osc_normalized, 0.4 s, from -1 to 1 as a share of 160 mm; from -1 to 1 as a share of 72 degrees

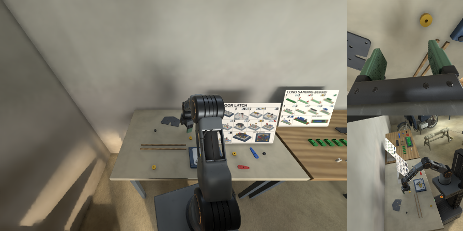R 556 -95 958, 0 0 -100, -99 -17 1, 76. Base. Camera 20 145 1615, 71 -19 -68, -26 -97 0

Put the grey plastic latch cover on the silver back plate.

[0.400, 0.181, -0.020, -0.001, -0.001, 0.461, -0.62, 0.000, 0.000, 0.000]
